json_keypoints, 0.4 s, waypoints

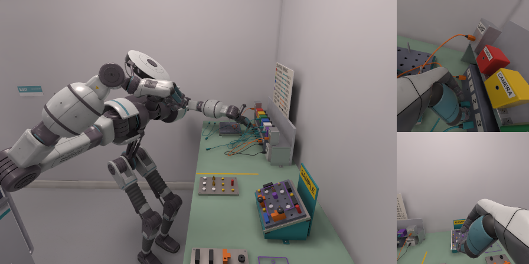R 495 -205 524, 11 62 -78, 96 15 25, 9, tips 21 37 153, 23 79 155, 9 54 92. L 399 798 52, 75 24 -62, 53 -78 33, 10, tips 22 -37 153, 23 -80 155, 9 -54 88. Base. Camera 1070 -854 786, -55 74 -40, 81 58 -4
{"right": {"points": [482.2, -278.8, 617.1, 481.3, -206.7, 520.1, 509.3, -202.3, 527.5], "thumb": [21.1, 36.9, 153.0], "index": [23.2, 78.8, 155.0], "middle": [8.9, 54.4, 92.4]}, "left": {"points": [309.1, 769.5, 127.0, 406.5, 786.4, 57.3, 390.7, 809.7, 47.4], "thumb": [21.9, -36.6, 153.3], "index": [23.3, -79.9, 154.9], "middle": [9.2, -53.7, 88.0]}, "base": [0.0, 0.0, 0.000]}

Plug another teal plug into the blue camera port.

{"right": {"points": [482.2, -278.9, 617.1, 481.3, -206.8, 520.0, 509.4, -202.3, 527.5], "thumb": [21.2, 36.4, 153.2], "index": [23.2, 79.4, 154.8], "middle": [8.8, 54.0, 92.2]}, "left": {"points": [230.2, 769.7, 211.8, 324.1, 738.5, 142.0, 319.3, 768.0, 129.9], "thumb": [21.9, -34.5, 153.2], "index": [23.1, -81.1, 154.8], "middle": [8.6, -54.3, 93.2]}}
